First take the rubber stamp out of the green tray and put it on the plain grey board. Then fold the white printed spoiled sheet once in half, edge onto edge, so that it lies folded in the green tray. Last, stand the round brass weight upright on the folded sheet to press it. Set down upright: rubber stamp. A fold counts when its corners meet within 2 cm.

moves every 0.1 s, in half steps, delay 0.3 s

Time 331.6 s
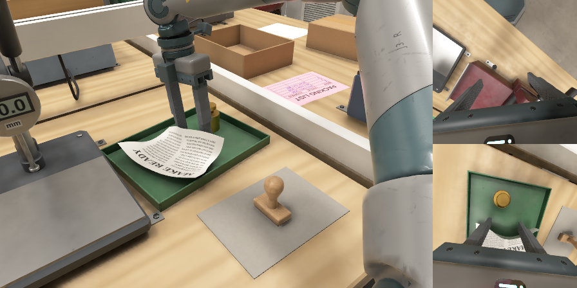C535 R486599397510599490566486427075e554516366 L383546261500600500482500402128e442514210

R485498475500516502500
R487498477500514500500
R491498484
hold
hold
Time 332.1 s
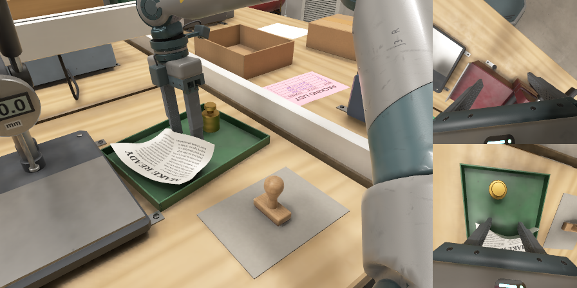C535 R482598393509599489559486420074e553514365 L383546260500600500482500402128e442514210

hold
hold
R500498496493500514500
R498500494485500525500
R496504494478500535500
R496504494476500539500
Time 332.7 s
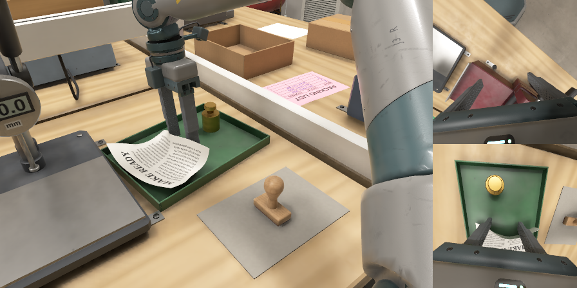C535 R481599391508599489555486418074e552513365 L383546261500600500482500402128e442514210

R494504492474500539500
R494502492474500541500
R494498492476500539500
R496496494478500535500
R496490494487500523500
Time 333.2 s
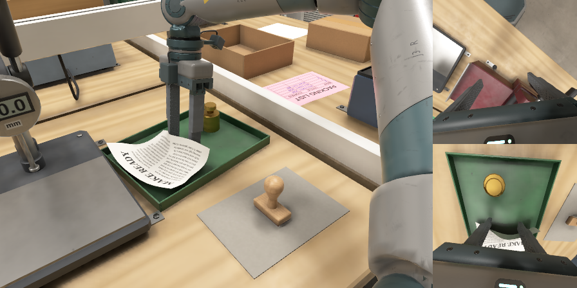C535 R480599391488596476558487420074e563522368 L383546261500600500482500402128e442514210

R498484494493500514500
R496480494
R496478494
R496478494
R498480494502498502500
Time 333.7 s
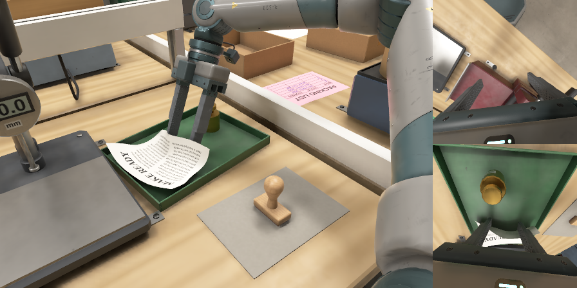C535 R479599390469588464561489421074e572530368 L383546261500600500482500402128e442514210

hold
hold
R500494496500500500500
hold
hold
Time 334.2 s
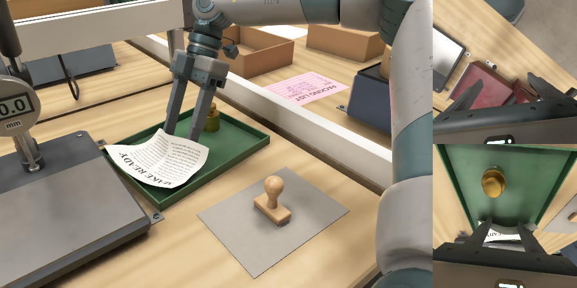C535 R478596389468588465561491421074e572529368 L383546261500600500482500402128e442514210

hold
R502492498500500502500
R502488498498500504500
R500482496496500506500
R500482496496500508500
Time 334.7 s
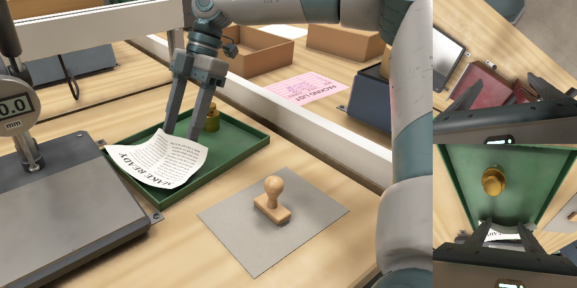C535 R478595389468588464561490421074e572528368 L383546260500600500482500402128e442514210

R500482496496500508500
R500482496496500508500
hold
R500490496
hold
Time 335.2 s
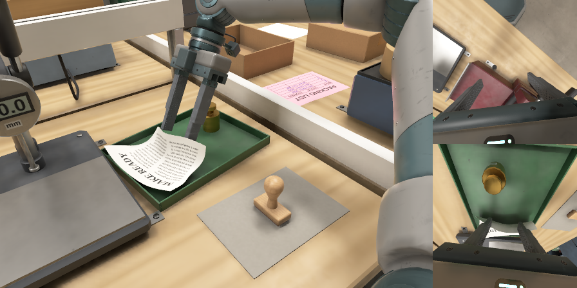C535 R478593388465586462562491422074e573529367 L383546260500600500482500402128e442514210

hold
hold
R506498498502496500491
R512502497506494498483
R516504497508490498500
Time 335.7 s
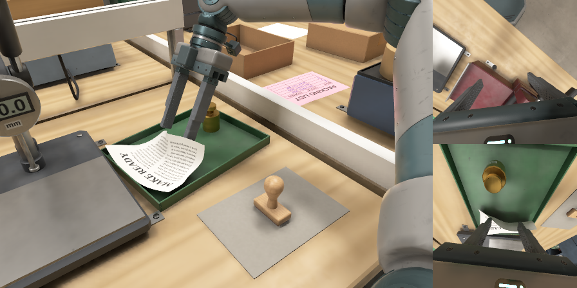C535 R478591388463585461562491422074e574529367 L383546260500600500482500402128e442514210

R516506495510490496492
R514508493508490496500e500506502
R512510493508492496495
R509512488506492498500
R505510488506494498500
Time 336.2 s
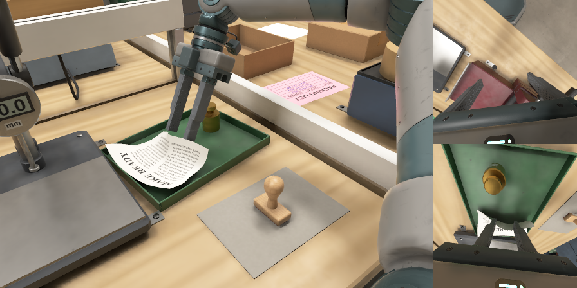C535 R480592388466586463565493424049e574529367 L383546260500600500482500402128e442514210

R499506486506496496500
R495502486
R493498486504498496500
R491496488504500496500
R491494488504500496500
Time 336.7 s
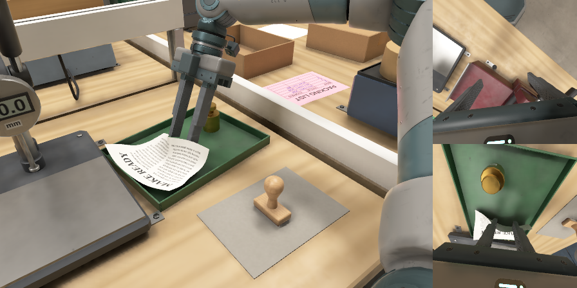C535 R480595386469589466568495427044e575528367 L383546260500600500482500402128e442515211

R491492488
R491490488504500498500
R493490488504500498500
R492490490506500498500
R492490490
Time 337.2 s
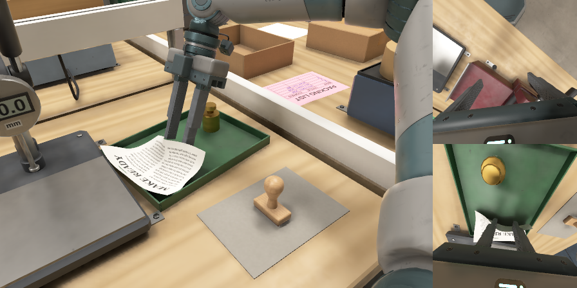C535 R478594384472590467568495427044e573527367 L383546260500600500482500402128e442515211

hold
R498494494502502500500
hold
hold
R502496498500500500500
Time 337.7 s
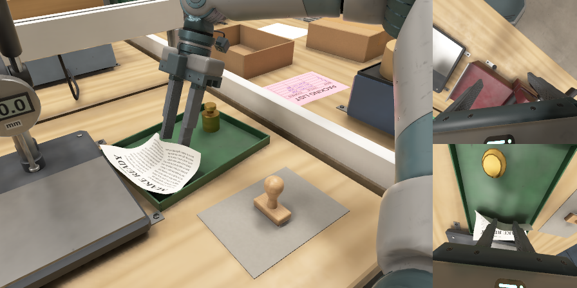C535 R477593383472591470568497427044e572526366 L383546260500600500482500402128e442515211

hold
hold
R508498504
R516498511
R523496517
R527496519
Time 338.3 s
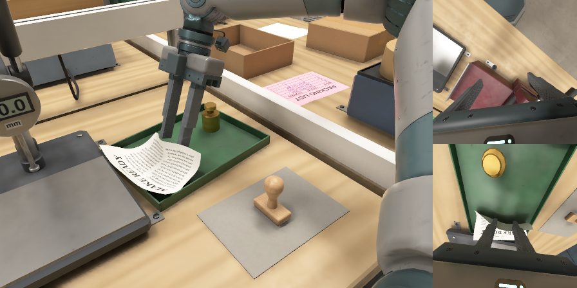C535 R477593383472591470568497427044e572525366 L383546260500600500482500402128e442515211

R527494519
R527492519500500500506
R525486519502500500500
R523482519502500500505
R521476517504502502500
